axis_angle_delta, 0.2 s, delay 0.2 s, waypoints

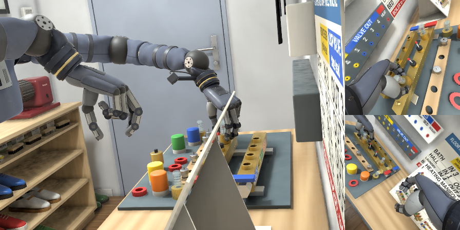R 458 -220 214, 0 1 -100, 98 20 0, 40, tips 15 19 124, 24 74 125, 7 74 125, -10 40 66, -22 39 59. L 650 156 80, 0 0 -100, -66 75 1, 25, tips 16 -27 124, 23 -67 125, 6 -66 125, -10 -43 56, -22 -42 51. Base. Camera 688 -990 399, -15 97 -21, 98 12 -14

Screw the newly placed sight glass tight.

right position: 0.1 0.1 0.0; gripper: 4.1; thumb: -0.1 0.0 -0.1; index: 0.0 0.0 0.0; middle: 0.0 0.0 0.0; ring: 0.0 0.0 0.0; little: 0.0 0.0 0.0
left position: 0.2 0.0 0.0; rotation: 0.00 -0.01 -1.00 37.3; gripper: 1.0; thumb: -0.2 -1.3 -0.4; index: 0.0 0.5 -0.1; middle: 0.0 0.4 -0.1; ring: 0.0 0.0 0.0; little: 0.0 0.0 0.0
base: 0.0 0.0 0.0
